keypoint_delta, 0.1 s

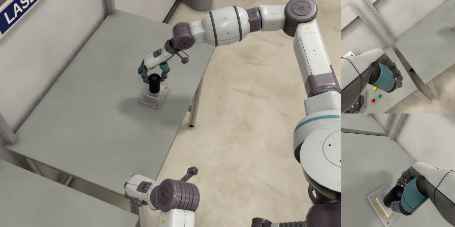R -25 1123 974, 1 100 -1, -100 1 -9, 43, tips 22 26 153, 30 91 154, 5 89 154. L -45 1010 376, -1 100 1, 89 1 -46, 0, tips 21 -51 153, 30 -66 154, 6 -64 154. Camera 1243, 3 82 57, 100 -4 0

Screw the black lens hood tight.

R499500499485500486516500515t503533490i499477494m501489497 L500500500t500498499i500502500m500500500
